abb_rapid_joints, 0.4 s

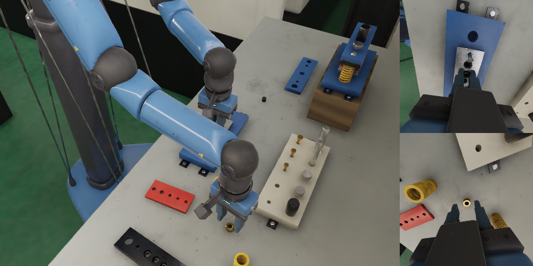R joints 12 25 60 0 -85 -87, 567 -321 41, 0 0 -100, 97 -26 0, 38. L joints -39 15 77 0 -92 124, 427 -67 51, 0 0 -100, 100 -10 0, 15. Torso joints 799. Base. Camera 672 -742 789, -28 63 -73, 91 41 0
T_ROB_R: MoveAbsJ [12.3,24.8,60.2,0.2,-85.1,-87.4], vmax, fine, tool0;
T_ROB_R: g_MoveTo 38.0;
T_ROB_L: MoveAbsJ [-39.2,14.9,76.8,0.0,-91.8,123.7], vmax, fine, tool0;
T_ROB_L: g_MoveTo 15.0;
Set_torso [799.2];
Set_base [0.0,0.0,0.0];

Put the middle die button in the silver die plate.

T_ROB_L: MoveAbsJ [-39.1,14.8,78.4,0.0,-93.3,123.7], vmax, fine, tool0;
T_ROB_L: g_MoveTo 30.0;
Set_base [0.1,-0.1,0.0];
